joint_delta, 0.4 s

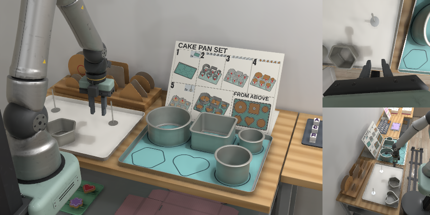R joints 11 17 8 134 0 31 -11, 388 -13 971, -3 4 -100, 14 -99 -5, 30. Torso joints 588. Base. Camera -776 -733 1736, 81 33 -49, 36 -93 -3

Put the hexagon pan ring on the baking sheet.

R435521560497487483474500 B500500500
